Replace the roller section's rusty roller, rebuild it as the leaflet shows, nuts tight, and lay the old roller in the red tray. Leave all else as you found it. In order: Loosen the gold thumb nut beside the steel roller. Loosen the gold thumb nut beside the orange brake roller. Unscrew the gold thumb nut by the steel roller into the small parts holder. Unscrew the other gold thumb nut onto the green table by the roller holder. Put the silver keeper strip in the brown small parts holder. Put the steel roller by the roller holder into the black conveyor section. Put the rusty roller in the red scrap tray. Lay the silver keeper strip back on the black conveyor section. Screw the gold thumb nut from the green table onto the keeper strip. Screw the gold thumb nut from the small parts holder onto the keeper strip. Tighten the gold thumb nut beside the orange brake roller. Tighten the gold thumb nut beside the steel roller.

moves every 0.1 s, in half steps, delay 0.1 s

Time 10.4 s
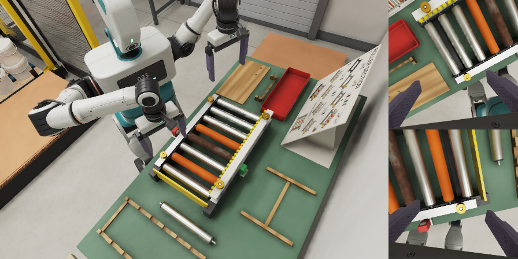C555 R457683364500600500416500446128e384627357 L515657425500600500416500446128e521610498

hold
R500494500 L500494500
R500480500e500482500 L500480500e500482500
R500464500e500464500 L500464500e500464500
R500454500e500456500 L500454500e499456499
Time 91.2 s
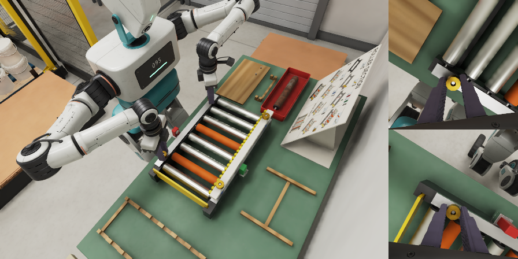C555 R450702365500600500532500595026e386630326 L498702432501600500501500400026e540630494

R499502501500602500500 L500502500500604500500e503514497
R499502501500602500500 L500502500500604500500
R499502501500602500500e499486504 L500502500500602500500
R500500503500602500500 L500502500500602500500
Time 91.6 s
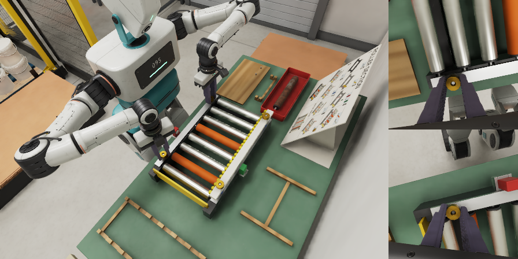C555 R450703365500600500590500544026e386629326 L498703432500600500429500430026e541634494

R500500503500602500500 L500502500500604500500e503512500
R500500503500602500500 L500502500500604500500
R500500503500602500500 L500502500500604500500
R500500503500596500500e502488504 L500502500500596500500
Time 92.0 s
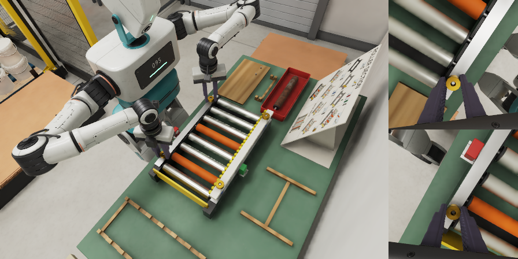C555 R450703365500600500595500468026e386627327 L498703432500600500400500501026e542637493

R500500503500558500500 L500502500500558500500
R500500503500520500500 L500502500500520500500
hold
hold
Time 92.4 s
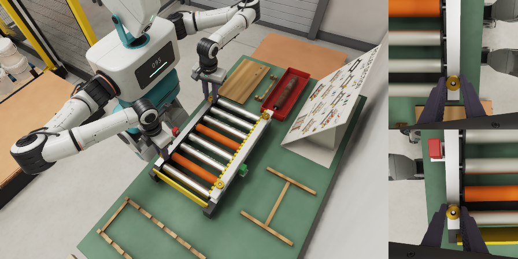C555 R450703365500600500570500429026e386625328 L498703432500600500411500546026e542640493

R501502501500498500510 L500502500500498500510
R501502501500498500509 L500502500500498500508
hold
hold
hold
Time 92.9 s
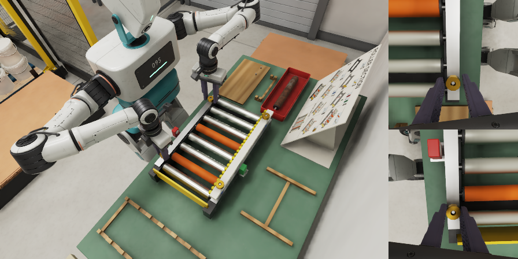C555 R450703365500600500570500428026e386625328 L498703432500600500411500546034e542640493

L500500500500500500500
R500498500500492500500 L500498500500492500500
R500498500500456500500 L500500500500456500500
R500500500500418500500 L500500500500416500500e497484503
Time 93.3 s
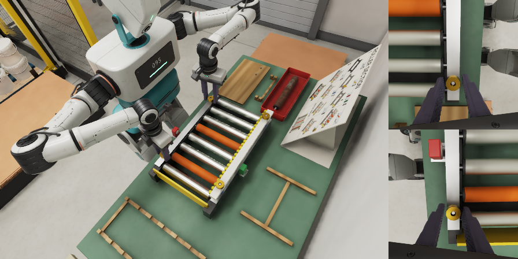C555 R450703365500600500572500430035e386625327 L498703432500600500410500544034e542640493

R500500500500400500500e500506497 L500500500500400500500
R500500500500396500500 L500498500500396500500
R500500500500398500500 L500500500500396500500
R500500500500398500500 L500500500500396500500e497486503
